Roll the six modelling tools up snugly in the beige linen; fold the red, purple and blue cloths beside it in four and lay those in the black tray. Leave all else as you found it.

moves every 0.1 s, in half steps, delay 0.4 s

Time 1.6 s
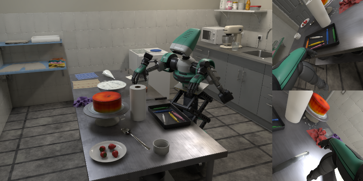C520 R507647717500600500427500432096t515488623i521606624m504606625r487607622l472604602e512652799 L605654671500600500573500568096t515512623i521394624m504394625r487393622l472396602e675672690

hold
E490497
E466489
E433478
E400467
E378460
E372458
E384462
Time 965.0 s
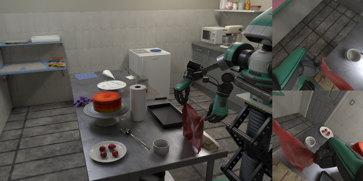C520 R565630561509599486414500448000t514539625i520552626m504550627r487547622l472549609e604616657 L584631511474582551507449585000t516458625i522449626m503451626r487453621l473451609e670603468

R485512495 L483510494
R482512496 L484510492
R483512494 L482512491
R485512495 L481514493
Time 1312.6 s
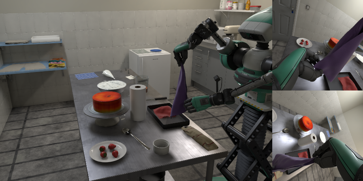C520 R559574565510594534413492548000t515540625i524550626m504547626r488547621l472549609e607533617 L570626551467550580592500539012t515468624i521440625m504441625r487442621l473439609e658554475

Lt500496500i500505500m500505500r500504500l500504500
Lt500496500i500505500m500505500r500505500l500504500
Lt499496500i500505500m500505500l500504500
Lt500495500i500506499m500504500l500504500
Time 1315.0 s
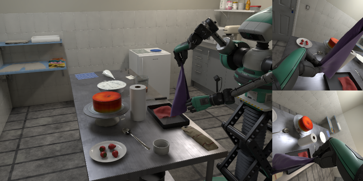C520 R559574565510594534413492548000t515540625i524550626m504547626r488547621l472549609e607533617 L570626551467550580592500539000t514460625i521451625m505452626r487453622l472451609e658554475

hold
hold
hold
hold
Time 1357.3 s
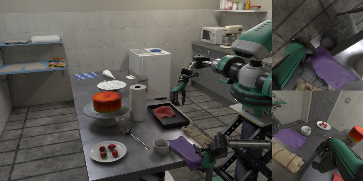C520 R568647598512594467416492446026t515526624i521567625m504567625r488568622l472570609e621605704 L575683508469534589489406533096t515510624i521396624m503396625r487395622l472397603e673635470

hold
Li500501500m501501500r500501500
L502500494t500494501i500509501m501507500r500506500l500504502
L505502491t500488501i500515501m500512500r500512500l500509504
L506504487t500487500i500514500m500513500r500512500l500508504
L504504487t500490500i500512500m500513500r500512500
L504504487t500490499i500512500m500512500r500512500l500506503
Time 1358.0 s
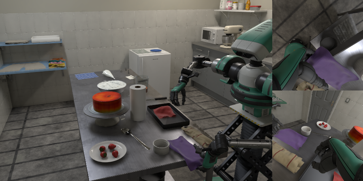C520 R568647598512594467416492446026t515526624i521567625m504567625r488568622l472570609e621605704 L575683508469534589489406532096t515510624i521397625m504397625r487396622l472397603e673635470

L506504489t500487500i500511500m500512500r500512500l500510502
Lt500488500i500505500m500505500r500510500l500511502
L501500498t500496500i500504500m500505500r500505500l500511500
Lt500498500i500502500m500503500r500503500l500504500
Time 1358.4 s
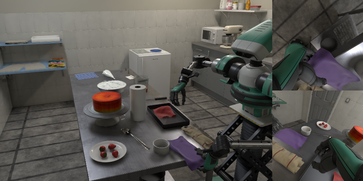C520 R568647598512594467416492446026t515526624i521567625m504567625r488568622l472570609e621605704 L576684505469534589489406532063t515494624i521417625m504415625r487414622l472406608e674635470

Lt500501500i500501500m500501500r500504500l500505500
L500500500t500493500i500503500m500501500r500506500l500506500
Lt500499500i500501500r500501500l500503500
Lt500494499i500504500m500502500r500504500l500505500
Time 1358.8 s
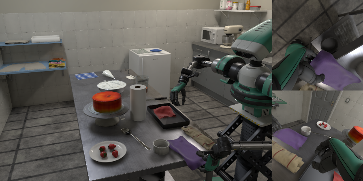C520 R568647598512594467416492446026t515526624i521567625m504567625r488568622l472570609e621605704 L576684504469534589489406532046t515484624i521424625m504422625r487423622l472420609e674635469

L501500498t500498500m500502500l500502500
L501498496t500496500i500505500m500505500r500505500l500505500
L502498494t500497500i500505500r500505500l500505500
L502498494t500496500i500505500m500505500r500505500l500505500
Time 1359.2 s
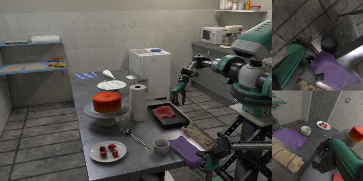C520 R568647598512594467416492446026t515526624i521567625m504567625r488568622l472570609e621605704 L576684504469534589489406532041t515481624i521426625m504424625r487427622l472425609e674635470

L502498494t500496500i500505500m500505500r500505500l500505500
L502500494t500496500i500505500m500505500r500505500l500506500
L501500492t499496500i500505500m500505500r500505500l500506500
Lt499496500i500505500m500505500r500505500l500506500
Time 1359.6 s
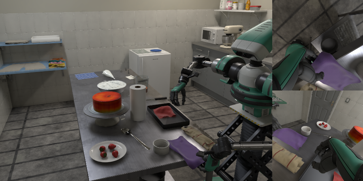C520 R568647598512594467416492446026t515526624i521567625m504567625r488568622l472570609e621605704 L577684503469534589489406532032t515477624i521432625m504429625r487433622l472430609e675634469

L501498496t500496500i500505500m500505500r500505500l500506500
Lt500496500i500505500m500505500r500506500l501506500
Lt500496500i500506500m500505500r500506500l501506500
Lt500496500i500506500m500505500r500506500l500506500
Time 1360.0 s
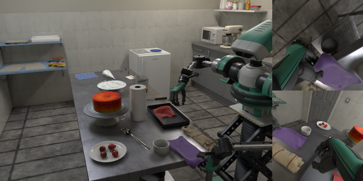C520 R568647598512594467416492446026t515526624i521567625m504567625r488568622l472570609e621605704 L577684502469534589489406532021t515472624i521438625m504435625r487439622l472437609e675634469

Lt500495500i500506500m500505500r500506500l500506500
Lt500495500i500506499m500505500r500506500l500505500
Lt500494500i500507499m500506500
Lt500494500m500505500
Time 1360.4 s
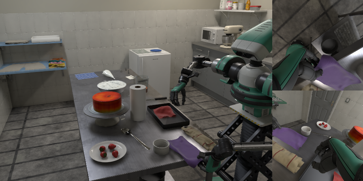C520 R568647598512594467416492446026t515526624i521567625m504567625r488568622l472570609e621605704 L577684502469534589489406532010t515467624i521444626m504441625r487446622l473445610e675634469

Lt500494500m500506500
Lt500495499i499503499
Lt501486496i499507498m500505498
Lt502478492i498511495m500506496
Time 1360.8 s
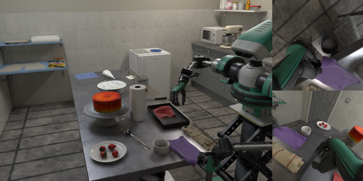C520 R568647598512594467416492446026t515526624i521567625m504567625r488568622l472570609e621605704 L577684502469534589489406532001t515464625i522449626m504447626r487452622l472450610e675634469

Lt503474490i498514494m501508495
hold
hold
Lt503477491
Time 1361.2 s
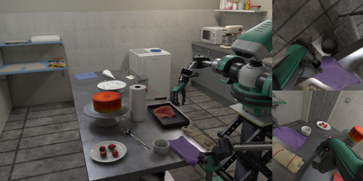C520 R568647598512594467416492446026t515526624i521567625m504567625r488568622l472570609e621605704 L577684502469534589489406532000t515463626i522450626m504449627r487453622l472451610e675634469

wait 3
L499498502
hold
L500496500
L500490500
L499484502499500497500
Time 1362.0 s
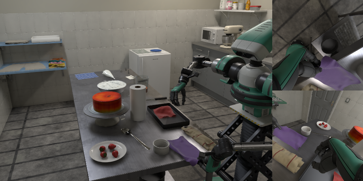C520 R568647598512594467416492446026t515526624i521567625m504567625r488568622l472570609e621605704 L577684502469534589489406532000t514461625i523449626m504450626r487453622l472451610e675634469

L496478505497500497500
L496474507494502498500
L497468510492502498500
L496464511492500498500
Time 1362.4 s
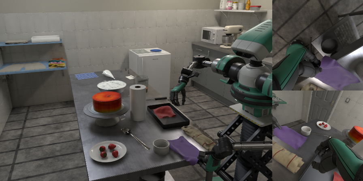C520 R568647598512594467416492446026t515526624i521567625m504567625r488568622l472570609e621605704 L577682502469535588488406533000t514461625i523449626m504450626r487453622l472451610e675634469

L496460513492500498500
L495458515490502497500e485482495
L493454521489504496500
L492450525487504496500
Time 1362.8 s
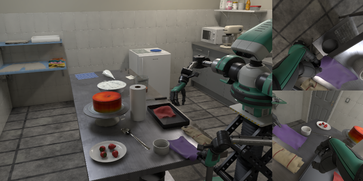C520 R568647598512594467416492446026t515526624i521567625m504567625r488568622l472570609e621605704 L576676504470540587487408537000t514461625i523449626m504450626r487453622l472451610e673632468

L493446529485506495500
L493446529483506495500
L491446529483506495500
L490446531483506495500
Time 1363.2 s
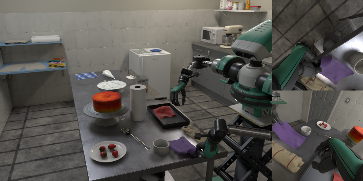C520 R568647598512594467416492446026t515526624i521567625m504567625r488568622l472570609e621605704 L575667508473547584485412545000t514461625i523449626m504450626r487453622l472451610e669628468

L491444529483508495500
L493444527482510496500
L494442525480512496500
L495442523480514496500e456456513
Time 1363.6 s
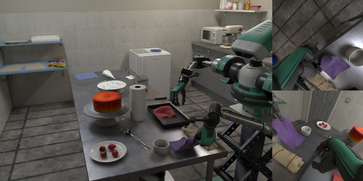C520 R568647598512594467416492446026t515526624i521567625m504567625r488568622l472570609e621605704 L573656513478558578484419556000t514461625i523449626m504450626r487453622l472451610e661625470

L495442522478516497500e459444510
L496442520478516497500e460440513
L496442518476518497500e462438515
L496440518476518497500e467438517
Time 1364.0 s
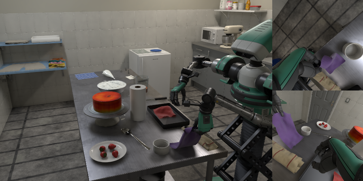C520 R568647598512594467416492446026t515526624i521567625m504567625r488568622l472570609e621605704 L572645518486569571487428568000t514461625i523449626m504450626r487453622l472451610e651619473

L499448516478516497500e471442518
L498456514482514498500e477446518
L497466510487510500500e485458514
L498476506492506499500e493468508
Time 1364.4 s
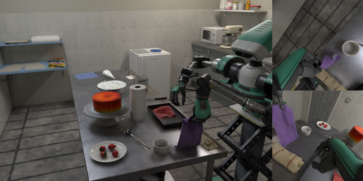C520 R568647598512594467416492446026t515526624i521567625m504567625r488568622l472570609e621605704 L572633522496581559495441581000t514461625i523449626m504450626r487453622l472451610e643606476

L499490502
hold
hold
hold
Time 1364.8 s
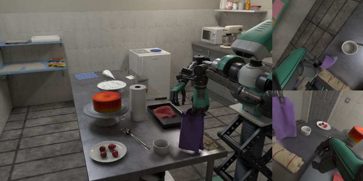C520 R568647598512594467416492446026t515526624i521567625m504567625r488568622l472570609e621605704 L571626524501586550501450586000t514461625i523449626m504450626r487453622l472451610e640597478

hold
hold
R500496500 L502496501
R500486500e502494501 L502486501e496504505
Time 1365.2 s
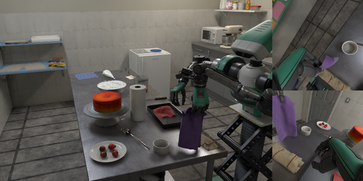C520 R568647598512594467416492446026t515526624i521567625m504567625r488568622l472570609e621605704 L571626524501587550501450587000t514461625i523449626m504450626r487453622l472451610e640596479

R502470501e504482501 L502468501e497494510
R502456501499500502500e506470500 L502454501499500502500e501472511
R502446501e504464499 L502444501e505454510
R502446501e503466499 L502446501e503452509
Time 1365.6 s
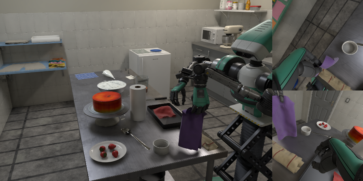C520 R568646598512594467416492446026t515526624i521567625m504567625r488568622l472570609e621604704 L572624524501587550501450587000t514461625i523449626m504450626r487453622l472451610e640597479

R500458500e501472498 L500458500e503460509
R498464499e503472499 L498466499e504464508
R498460499e503468497 L498462499e504458508
R500458500e503468497 L500460500e504456508
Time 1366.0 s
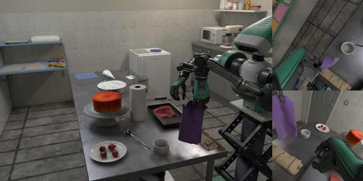C520 R569635598511594467416491446026t515526624i521567625m504567625r488568622l472570609e622597704 L572613524500587550501450587000t514461625i523449626m504450626r487453622l472451610e640589481

R502466501501500498500e503470497 L500464500e505458506
R502480501e501482496 L500480500e503470503
R500494500e503500499 L498496499
Re499504497 L498504499501500498500
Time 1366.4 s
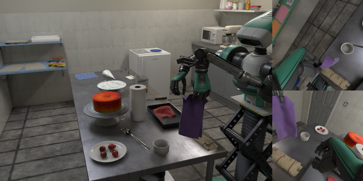C520 R568626598511594467416491446026t515526624i521567625m504567625r488568622l472570609e622591704 L571605524501587550501450587000t514461625i523449626m504450626r487453622l472451610e641580483

hold
hold
hold
hold
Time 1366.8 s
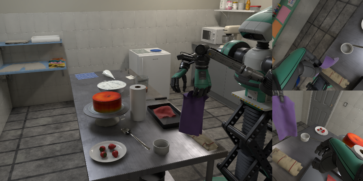C520 R569624598512594467416492446026t515526624i521567625m504567625r488568622l472570609e622589703 L571603524501587550501450587000t514461625i523449626m504450626r487453622l472451610e642576483

hold
hold
hold
L501498498499504502500
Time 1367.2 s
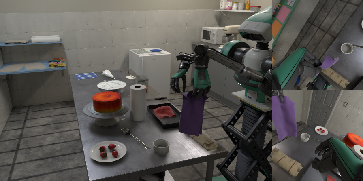C520 R568624598512594467416492446026t515526624i521567625m504567625r488568622l472570609e622589703 L571603524501587550501450587000t514461625i523449626m504450626r487453622l472451610e641576483

R500500500498500499500 L503498499497510501500e506492495
R500500500 L505498497495516503500e511480491
R497500501497500497500 L505498497494520505500e517474486
R497500503495502496500 L507500498494526506500e519474485
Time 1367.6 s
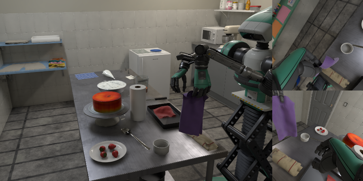C520 R568624598512594467416492446026t515526624i521567625m504567625r488568622l472570609e622589703 L571603524501587550502450587000t514461625i523449626m504450626r487453622l472451610e642576483

R497500503495502496500 L508500496491532508500e522476484
R499498504495500496500 L506498495491534508500e519472485
R501504503495500494500 L508502496491534508500
R499502502495502496500 L507498498491534508500
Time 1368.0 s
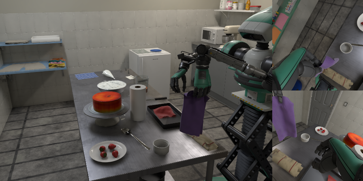C520 R568625598513593465416492447026t515526624i521567625m504567625r488568622l472570609e623589703 L573603523506589546516454587000t514461625i523449626m504450626r487453622l472451610e644572481

R497500501495502496500 L506498495491534508500
R497500503495500496500 L506500495491532508500
R497500503495500496500 L508500496493532508500
R499502502495500496500 L509500497493534508500
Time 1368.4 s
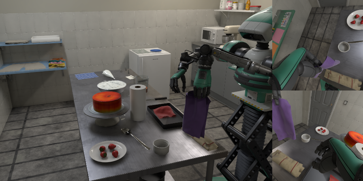C520 R568625599516591461415492448026t515526624i521567625m504567625r488568622l472570609e624588704 L574603522511592538540461583000t514461625i523449626m504450626r487453622l472451610e648569478

R499502502495502494500 L509500497491534508500
R499502502495502494500 L509500497491534508500
R497500503495502496500 L507500498491532508500
R497500503495500496500 L507500498491532508500
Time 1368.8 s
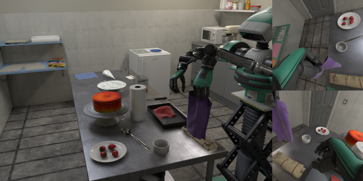C520 R567625599518589458415493448026t515526624i521567625m504567625r488568622l472570609e624587705 L576604521514595529561469573000t514461625i523450626m504450626r487453622l472451610e652570475

R499500502495500496500 L509500497491534508500
R499500502495500496500 L509500497493534508500
R497502503495502496500 L509500497493534508500
R497502503495502496500 L509500497491532508500
